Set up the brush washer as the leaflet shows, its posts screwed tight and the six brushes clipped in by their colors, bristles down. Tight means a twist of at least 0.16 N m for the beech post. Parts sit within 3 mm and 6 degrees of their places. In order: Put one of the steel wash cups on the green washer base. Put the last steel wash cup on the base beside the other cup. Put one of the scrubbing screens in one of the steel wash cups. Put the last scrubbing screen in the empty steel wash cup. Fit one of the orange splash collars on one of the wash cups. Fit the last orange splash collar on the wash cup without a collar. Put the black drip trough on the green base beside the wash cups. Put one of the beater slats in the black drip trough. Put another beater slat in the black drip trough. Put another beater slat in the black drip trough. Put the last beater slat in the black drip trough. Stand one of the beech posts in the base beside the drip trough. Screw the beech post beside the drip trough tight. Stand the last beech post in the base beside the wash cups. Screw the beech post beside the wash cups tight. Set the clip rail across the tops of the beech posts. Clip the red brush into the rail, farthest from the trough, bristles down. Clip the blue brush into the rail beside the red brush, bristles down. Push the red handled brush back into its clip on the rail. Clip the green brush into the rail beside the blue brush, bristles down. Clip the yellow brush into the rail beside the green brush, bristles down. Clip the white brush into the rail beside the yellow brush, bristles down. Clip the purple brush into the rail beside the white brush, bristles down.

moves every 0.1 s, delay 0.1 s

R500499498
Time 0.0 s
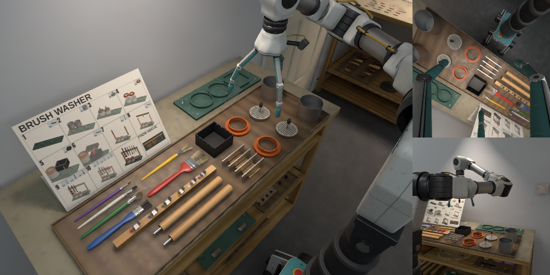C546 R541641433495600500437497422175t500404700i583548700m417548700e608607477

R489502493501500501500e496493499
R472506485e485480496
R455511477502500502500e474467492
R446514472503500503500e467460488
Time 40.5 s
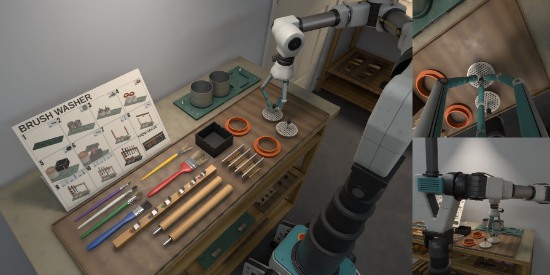C546 R570698484502600496597497474017t500486700i513508700m487508700e653614516

Rt500509496i489494495m511494495
Rt500508497i491494496m509495496
Rt500509498i490494497m509495497
Rm510494497
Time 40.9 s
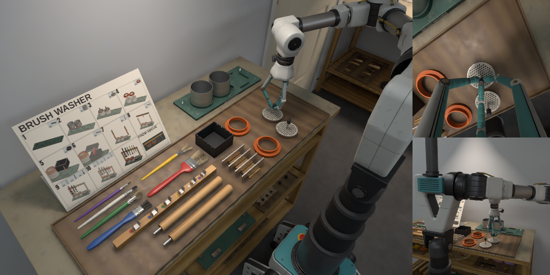C546 R570698484502600496597497474009t500489699i510506699m491506698e653614516

Ri489493496
Rt500508497
hold
hold
R500494499
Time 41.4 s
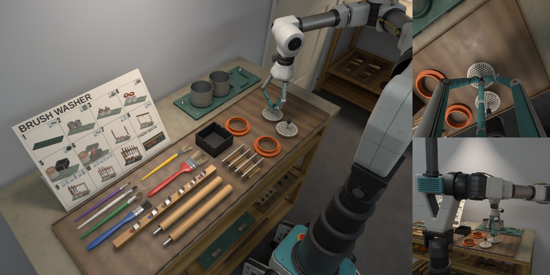C546 R570698484502600496597497474009t500490699i510506699m491506699e653614516

R500490499
R500482499
R500477498
R499469499
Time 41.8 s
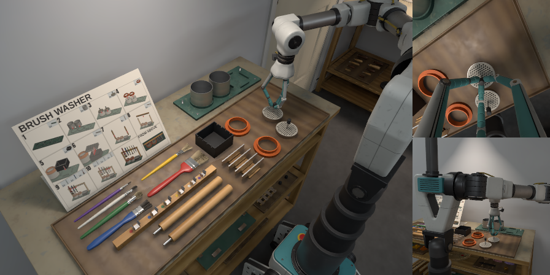C546 R570696484502600496597497474009t500490699i510506699m491506699e653613516

R497465500
R490463502
R481464504t500509497i487491495m512493495
R470470507t500510496i486490493m514492494
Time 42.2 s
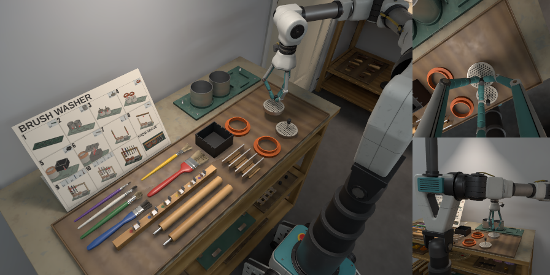C546 R569686484501600496597498474009t500490699i510506699m491506699e652609516

R461477510t500512496i484489493m515491494e467489500
R454483512
R451487513i484490493
R449488512
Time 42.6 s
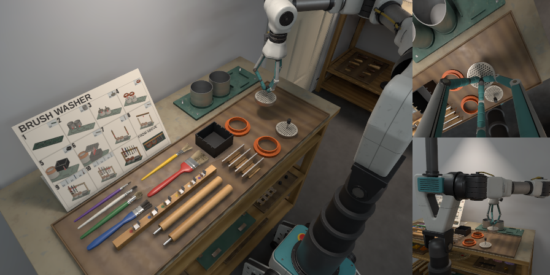C546 R558678487502600495597497474008t500490699i510506699m491505699e642606516

R448488512
R449487512
R449487513501500500500t500507498i489493496m510495496
R449488514
